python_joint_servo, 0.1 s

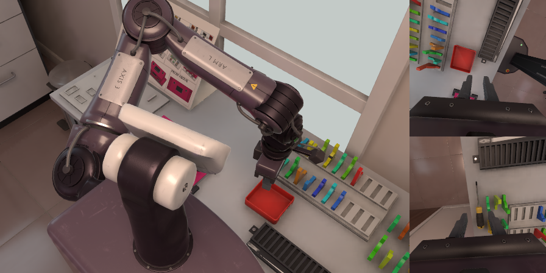R joints 111 49 -121 85 -76 15 125, 536 -327 165, 1 0 -100, 0 100 0, 45. L joints 122 22 -113 112 -69 23 -76, 418 52 222, 1 0 -100, -97 -26 -1, 24. Torso joints 819. Base. Camera -73 -203 1038, 46 44 -77, 69 -72 0
right.servo_j([1.940, 0.848, -2.103, 1.491, -1.332, 0.255, 2.176])
right.gripper.move(0.045)
left.servo_j([2.131, 0.379, -1.972, 1.954, -1.207, 0.402, -1.330])
left.gripper.move(0.024)
torso.move(0.819)
base.move(0.000, 0.000, 0.000)

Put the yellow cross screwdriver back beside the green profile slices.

right.servo_j([1.944, 0.877, -2.097, 1.536, -1.341, 0.242, 2.191])
left.servo_j([2.130, 0.379, -1.975, 1.950, -1.206, 0.402, -1.334])
